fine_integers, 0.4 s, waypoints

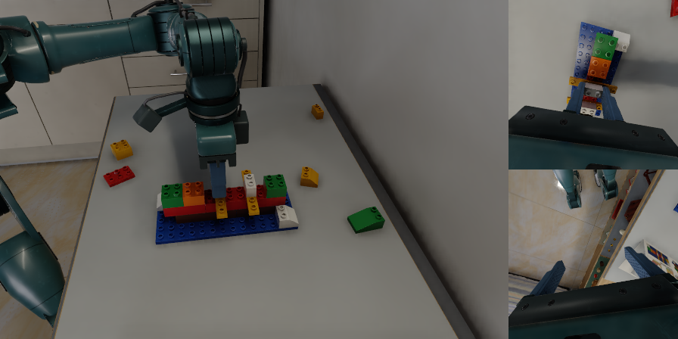R 351 -34 285, 0 0 -100, 0 100 0, 110. L 364 420 87, 0 0 -100, -83 56 0, 30. Base. Camera 691 183 463, -54 52 -66, 68 73 2
35089,-3385,28546,14,31414,12,11000,36364,42003,8708,14721,-27747,6,3039,0,0,0

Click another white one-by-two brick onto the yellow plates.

35087,-3386,28543,13,31415,11,11000,36267,41938,8151,14719,-27751,2,2139,-4,-14,3
